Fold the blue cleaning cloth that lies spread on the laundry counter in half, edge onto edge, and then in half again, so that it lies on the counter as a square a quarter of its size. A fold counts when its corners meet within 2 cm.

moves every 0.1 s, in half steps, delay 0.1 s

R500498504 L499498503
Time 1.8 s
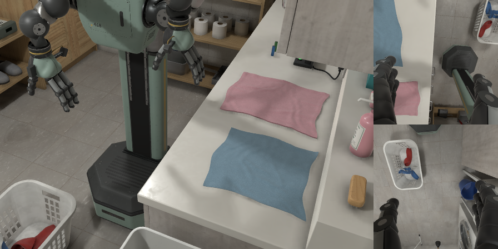C538 R399665494501600500592499460126t500425645i523574647m500574647r477574647e383596569 L496650510501600500408500540126t500576645i523426647m500426647r477426647e539573572

Li500498499r500498499
Li500490495r500490495
Li500486493r500486493
Li500480489r500480489
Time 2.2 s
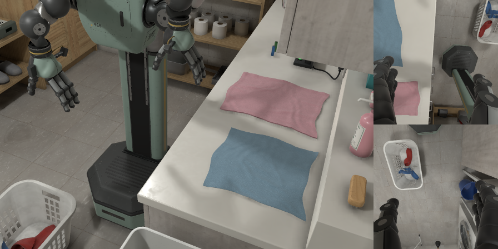C538 R399665494501600500592499460126t500425645i523574647m500574647r477574647e384596569 L496650510501600500408500540126t500576645i523418643m500426647r477418643e539573572

Li500485491r500485491
Li500487491r500487491
Li500491493r500491493
hold
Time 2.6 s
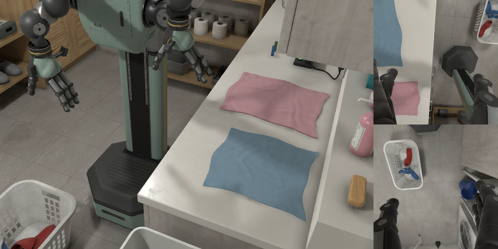C538 R399665494501600500592499460126t500425645i523574647m500574647r477574647e384596569 L496650510501600500408500540126t500576645i523400632m500426647r477400632e539573572

hold
R498500505 L504502500500494500500t500496500m500504500e498498501
L516508496498486501500t500493500m500508500e498496507
L528512490498476501500t500490500m500510500e501500504
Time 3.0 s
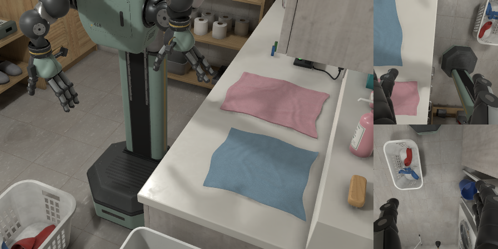C538 R399665494501600500592499460126t500425645i523574647m500574647r477574647e383596569 L497651510500600500407500536124t500572645i523398630m500430647r477398630e539573573

L537518484500468500500t500489500m500510500
L541522483500464500500t500491500m500510500
L541524483500462500500t500492500m500510500
L539524483500464500500t500494500m500511500
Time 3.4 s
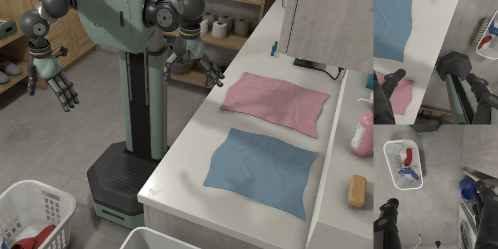C538 R399665494501600500592499460126t500425645i523574647m500574647r477574647e383596569 L506656505500600500400500510100t500561646i523398630m500443647r477398630e542576572

L539524483500464500500t500494500m500511500e504506492
L539526483498464501500t500494499m500511500e499500496
L539526483497464499500t500493499m500511500e505510490
L539528483499464498500t500492499m500511500
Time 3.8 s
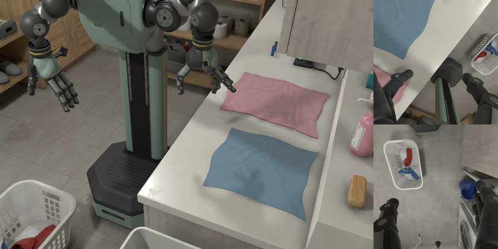C538 R399665494501600500592499460126t500425645i523574647m500574647r477574647e383596569 L515662501499600500402499482080t500554645i523398630m500456647r477398630e544578571

L539532483500462500500t500491500m500505500
L537532484500464500500t500491500m500505500
L537532484500464500500t500491500
L535534485498464501500t500491500e501508485
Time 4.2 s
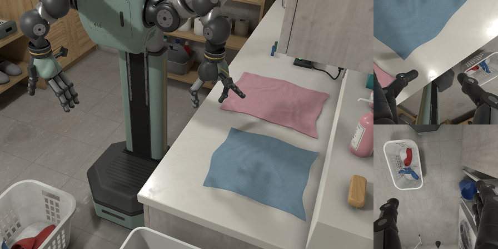C538 R399665494501600500592499460126t500425645i523574647m500574647r477574647e383596569 L523670496499600500410499456064t500545645i523398630m500463647r477398630e547583567

L533536486497464499500t500499500m500506499e500506487
L533536486499464498500t500492499i500502502m500516497r500502502
L533540486500464500500t500498500i500500499m500499500r500500499
L535544485498464501500t500497500
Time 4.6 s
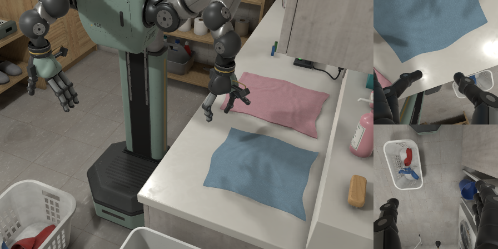C538 R399665494501600500592499460126t500425645i523574647m500574647r477574647e383596569 L530677493499600500424499435049t500539645i523398630m500472645r477398630e548585565

L533548486498464501500i500498498r500498498
L530550489498462501500i500498498r500498498
L528552490498462501500
L524548489497468499500
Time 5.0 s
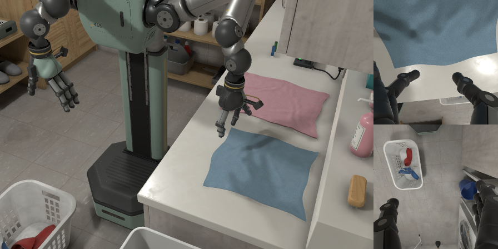C538 R399665494501600500592499460126t500425645i523574647m500574647r477574647e383596569 L538690489498600499448498415056t500538645i523401632m500464647r477401632e553595561

L519544493499474498500
L511528496500482500500i500497498r500497498
L504510500
Li500496496r500496496
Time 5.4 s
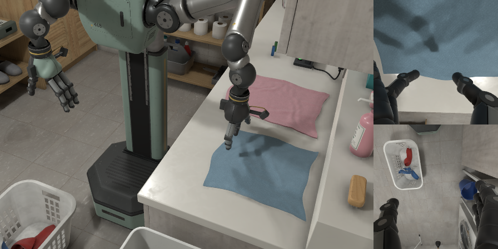C538 R399665494501600500592499460126t500425645i523574647m500574647r477574647e383596569 L541697487499600499460498408056t500538645i523400632m500464647r477400632e555599559

hold
Li500498498r500498498
hold
L499496503
L498494505
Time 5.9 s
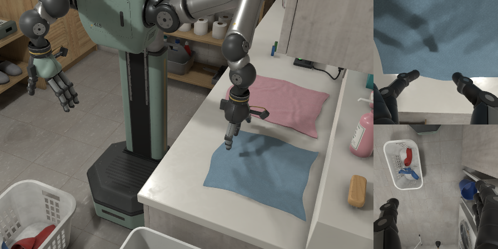C538 R399665494501600500592499460126t500425645i523574647m500574647r477574647e383596569 L541697487499600498460498408056t500538645i523398629m500464647r477398629e555599559

hold
hold
hold
Rt500497498i500508497m500501499r500508497
Rt500500499i500513494m500492503r500513494
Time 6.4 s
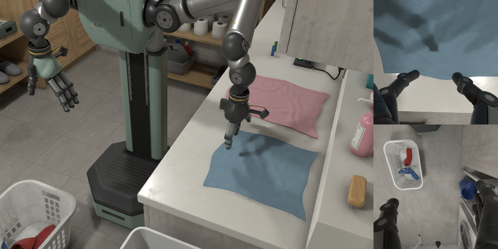C538 R399665494501600500592499460126t500425645i523574647m500574647r477574647e383596569 L541696488499600498460498408056t500538645i523397629m500464647r477397629e555599559

Rt500506502i500513493m500486504r500513493
Rt500508503i500512493m500486504r500512493
Rt500509503i500512492m500490502r500512492
Ri500512492m500493501r500512492
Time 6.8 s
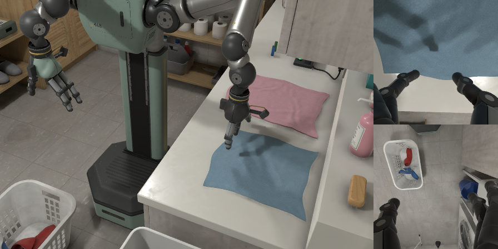C538 R399665494501600500592499460114t500429646i523589639m500561650r477589639e383596569 L541696488499600498460498408056t500538645i523397629m500464647r477397629e555599559

Rt500504501i500511491m500494500r500511491
Rt500503501i500508493m500495500r500508493
Rt500503501m500495500
Rt500504500m500495499
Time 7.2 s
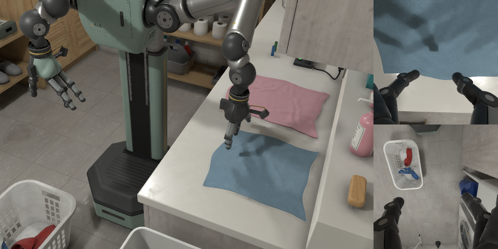C538 R399665494501600500592499460102t500434648i523601630m500554651r477601630e383596569 L541696488499600498460498408056t500538645i523397629m500464647r477397629e555599559

Rt500504501m500495500
Rt500505500m500495499
Rt500505500m500495499
Rt500505500
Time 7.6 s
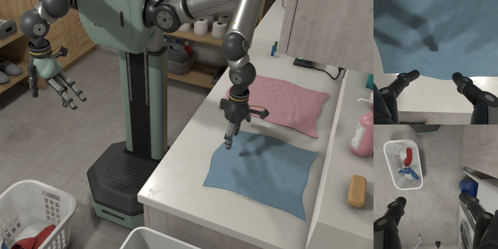C538 R399665494501600500592499460091t500439648i523603628m500548650r477603628e383596569 L541696488499600498460498408056t500538645i523397629m500464647r477397629e555599559

R498498507t500506500m500495499
R497498510t500506500m500495499
Rt500507500
Rt500507500m500496499
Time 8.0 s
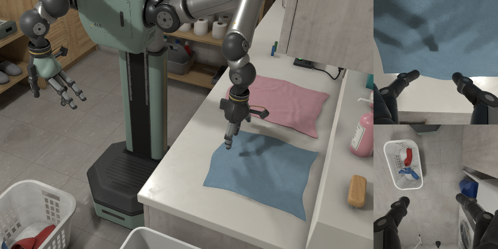C538 R399665495501600500592499460079t500445648i523603628m500542649r477603628e382595569 L541696488499600498460498408056t500538645i523397629m500464647r477397629e555599559

Rt500508499m500496499
Rt500508499m500496499
Rt500508498m500497499 L499504503
Rt500508498 L499522503
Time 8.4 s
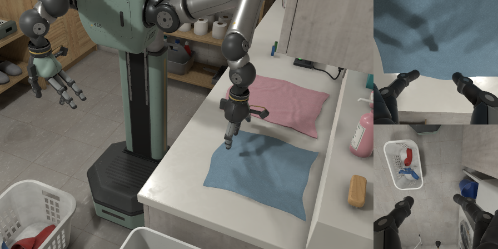C538 R399665495501600500592499460066t500454648i523603628m500537648r477603628e382595569 L541696488499600498460498408056t500538645i523397629m500464647r477397629e555599559

Rt500508498 L499540503
Rt500505498 L500544504
L501540502
L499530503
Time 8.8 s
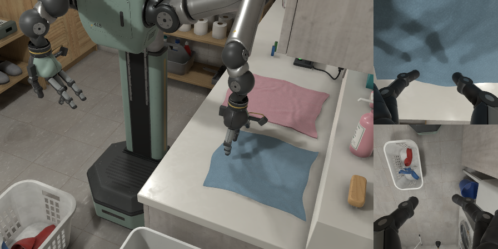C538 R399665495501600500592499460057t500462645i523603628m500536647r477603628e382595569 L541705488499600499460498408056t500538645i523397629m500464647r477397629e556604557

L500522504
L498510505
hold
L499504503
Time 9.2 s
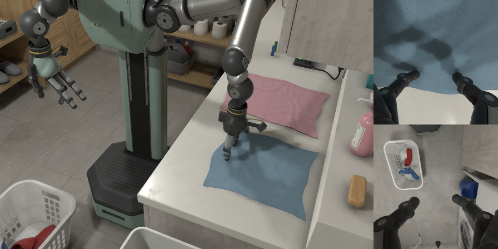C538 R399665495501600500592499460056t500462645i523603628m500536647r477603628e382595569 L541709488499600499460498408056t500538645i523397629m500465646r477397629e557605556

hold
R504500505499498498500 L498504505m500499501
R516504509497490497500 L489502511
R528508513495482493500e466482513 L479502518
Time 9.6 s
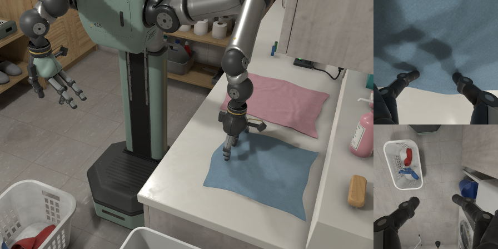C538 R400665495501600500592499461056t500462645i523603628m500536647r477603628e380595570 L540709488499600499460499408055t500538645i523397629m500465646r477397629e557605556

R541512519493476488500e453476517 L470502528
R549514522490472485500e448488511 L465502532m500498502
R553514521487470483500 L466502534m500497502
R554514518487470483500 L465504532
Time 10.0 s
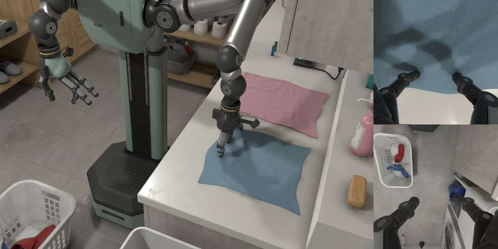C538 R409668498510599495597489480056t500462645i523603628m500536647r477603628e369592572 L534708493499600498460498409055t500538645i523397629m500466646r477397629e558605559

R554514518488470485500 L465504532m500496501
R552514519488470485500 L465504532
R555514520486470486500 L466504534m500496501
R553514521486470486500 L464504535m500496501
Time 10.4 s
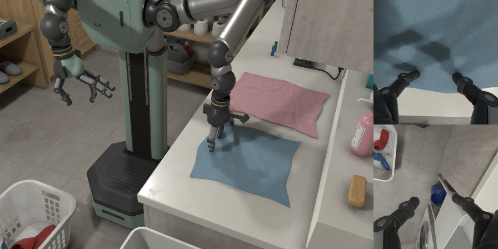C538 R421672501523597490597478504056t500462645i523603628m500536647r477603628e361594572 L527708499499600498460498409055t500538645i523397629m500465647r477397629e559604561

R553516521484470487500 L464504535
R552516519482472487500 L465504532m500496501
R554516518482472487500 L465504532
R552516519482472487500 L463504533
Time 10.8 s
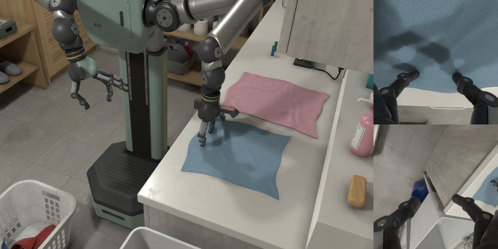C538 R432675505533593485592472525056t500462645i523603628m500536647r477603628e357597572 L521708505499600498460498409056t500538645i523397629m500464647r477397629e559604562

R552514519481472488500 L463504533
R550516520481474488500 L467504532
R540512515484480491500 L472504528
R526508512489486493500 L480504520
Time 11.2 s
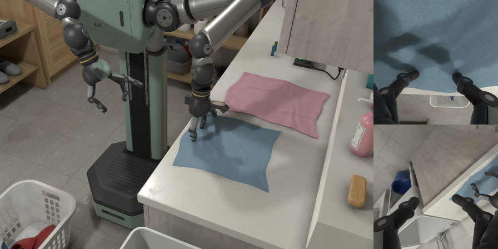C538 R445680508545587480581469550056t500462645i523603628m500536647r477603628e354602570 L513708511499600498460498409057t500538645i523397629m500464647r477397629e559604562

R514502508 L490504512
hold
hold
hold
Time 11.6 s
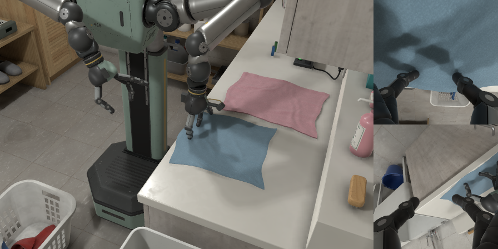C538 R448680509548585479578470555056t500462645i523603628m500536647r477603628e354603570 L511708513499600499460498409057t500538645i523397629m500464646r477397629e559604562

hold
hold
R497498499
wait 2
L498488505
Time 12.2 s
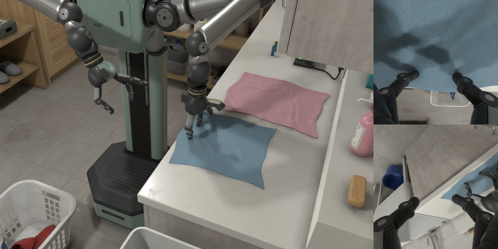C538 R448680509548585479578470554056t500462645i523603628m500536647r477603628e354603570 L511708513499600499460498409057t500538645i523397629m500464646r477397629e559604562

R503500503497498499500 L500470504
R522502507492492496500 L503462501m500501500
R542506510487484494500 L508464499
R562512511482476492500 L524464491500498500500m500502499
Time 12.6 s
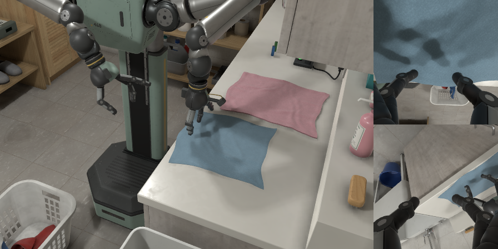C538 R451681509550584478575470559056t500462645i523603628m500536647r477603628e354604569 L511703513499600498460498408058t500538645i523397629m500462647r477397629e559602564

R572516509479474491500 L542464480500496500500m500502499
R577520507478474491500 L562468471
R577522507475474490500e540526481 L577472465500496500500
R577526507476474492500 L588480461499494498500
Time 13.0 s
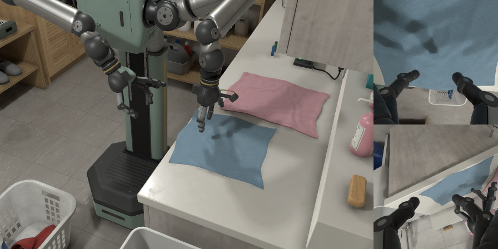C538 R470686510561576476558478578056t500462645i523603628m500536647r477603628e362610564 L525695506499600498462498407056t500538645i523397629m500464646r477397629e559597570

R575526506478478491500 L593486459499494498500
R572528503480480492500 L597494457
R567528503481482494500 L595500456500496500500
R566532501481484494500 L593508457497494499500
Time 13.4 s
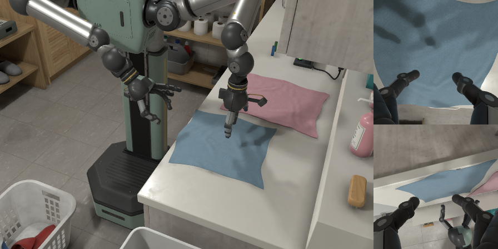C538 R484691510567570475545488588056t500462645i523603628m500536647r477603628e370616561 L543694498499600499465498406056t500538645i523397629m500464646r477397629e558596569

R568536500483484494500 L592514459497496499500
R561532498485486495500 L576516469
R546526498488490496500e547528495 L554516478
R524514502 L526508490
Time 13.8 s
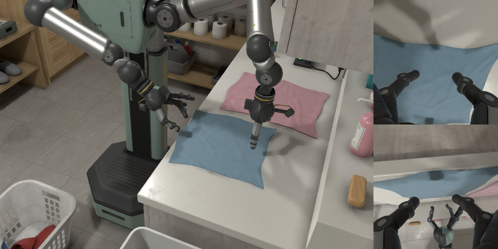C538 R500700509573564475534498594056t500462645i523603628m500536647r477603628e383625559 L563698488498600498467498406056t500538645i523397629m500464646r477397629e557600561

R506504504497498499500 L506500500
L498496505499498498500
R497496503
L499498503
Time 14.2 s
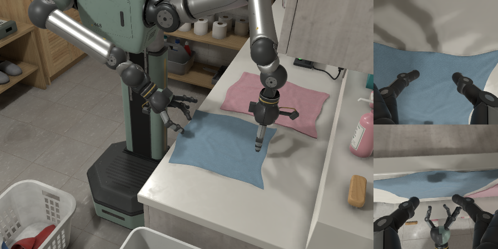C538 R500700509573563475533499594056t500462645i523603628m500536647r477603628e384626559 L563698488499600498468498405056t500538645i523397629m500464646r477397629e557600561

R500500500 L501502502
R500516494 L503518501
R498532488499500498500e507538495 L502532499
R497534493e502548495 L502536499
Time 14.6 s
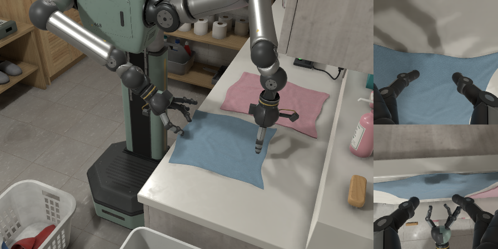C538 R501704507574563475533499595056t500462645i523603628m500536647r477603628e384629558 L564702488499600498468498405056t500538645i523397629m500464646r477397629e557603560

R497532497e503538497 L498534501
R499524503e506530498 L500528504
R500518504e508520499 L500518504
R498512505 L498512505
